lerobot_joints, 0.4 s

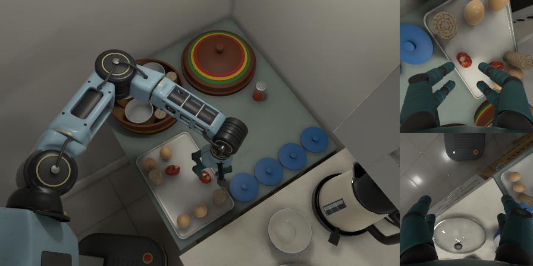R joints 72 11 -66 111 80 -115 3, 348 16 1098, 0 0 -100, 0 100 0, 112, tips 19 -66 131, 19 66 131, -19 66 131, -19 -66 131. L joints 53 77 -66 104 -92 89 -146, 386 372 953, -20 -8 -98, -97 -14 21, 38, tips 18 27 131, 19 -27 131, -19 -28 131, -19 27 131. Torso joints 781. Base. Camera 382 92 1898, -3 38 -93, 100 8 0
{"right_j1.pos": 72.0, "right_j2.pos": 11.2, "right_j3.pos": -65.6, "right_j4.pos": 110.7, "right_j5.pos": 79.6, "right_j6.pos": -115.1, "right_j7.pos": 3.4, "right_grip.pos": 100, "right_thumb_x.pos": 18.6, "right_thumb_y.pos": -65.8, "right_thumb_z.pos": 131.2, "right_index_x.pos": 18.6, "right_index_y.pos": 65.7, "right_index_z.pos": 131.2, "right_middle_x.pos": -18.6, "right_middle_y.pos": 65.7, "right_middle_z.pos": 131.2, "right_ring_x.pos": -18.6, "right_ring_y.pos": -65.7, "right_ring_z.pos": 131.2, "left_j1.pos": 53.1, "left_j2.pos": 76.7, "left_j3.pos": -65.8, "left_j4.pos": 104.2, "left_j5.pos": -91.8, "left_j6.pos": 88.8, "left_j7.pos": -145.7, "left_grip.pos": 34, "left_thumb_x.pos": 18.4, "left_thumb_y.pos": 27.2, "left_thumb_z.pos": 131.1, "left_index_x.pos": 18.6, "left_index_y.pos": -27.2, "left_index_z.pos": 131.1, "left_middle_x.pos": -18.6, "left_middle_y.pos": -28.1, "left_middle_z.pos": 131.1, "left_ring_x.pos": -18.6, "left_ring_y.pos": 27.1, "left_ring_z.pos": 130.9, "t1.pos": 780.8, "forward.pos": 0.0, "left.pos": 0.0, "turn_left.pos": 0.0}

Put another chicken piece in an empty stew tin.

{"right_j1.pos": 72.1, "right_j2.pos": 11.1, "right_j3.pos": -65.6, "right_j4.pos": 110.7, "right_j5.pos": 79.7, "right_j6.pos": -115.1, "right_j7.pos": 3.4, "right_grip.pos": 100, "right_thumb_x.pos": 18.6, "right_thumb_y.pos": -65.8, "right_thumb_z.pos": 131.2, "right_index_x.pos": 18.6, "right_index_y.pos": 65.7, "right_index_z.pos": 131.2, "right_middle_x.pos": -18.6, "right_middle_y.pos": 65.7, "right_middle_z.pos": 131.2, "right_ring_x.pos": -18.6, "right_ring_y.pos": -65.7, "right_ring_z.pos": 131.2, "left_j1.pos": 52.9, "left_j2.pos": 75.0, "left_j3.pos": -72.0, "left_j4.pos": 101.1, "left_j5.pos": -93.7, "left_j6.pos": 82.7, "left_j7.pos": -146.9, "left_grip.pos": 19, "left_thumb_x.pos": 18.3, "left_thumb_y.pos": 18.8, "left_thumb_z.pos": 131.2, "left_index_x.pos": 18.6, "left_index_y.pos": -18.7, "left_index_z.pos": 131.1, "left_middle_x.pos": -18.6, "left_middle_y.pos": -19.6, "left_middle_z.pos": 131.1, "left_ring_x.pos": -18.6, "left_ring_y.pos": 19.5, "left_ring_z.pos": 131.0, "t1.pos": 779.8, "forward.pos": 0.0, "left.pos": 0.1, "turn_left.pos": 0.0}
